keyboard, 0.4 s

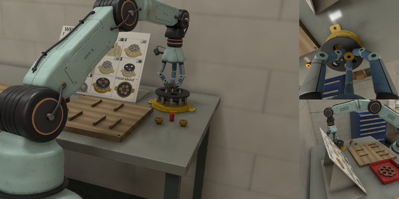R 106 322 1217, 0 100 0, 95 0 30, 22, tips 0 -19 145, 16 9 146, -17 10 146. Base. Camera 409, 2 31 95, 100 -6 0

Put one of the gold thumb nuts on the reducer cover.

> i1 e50 x15
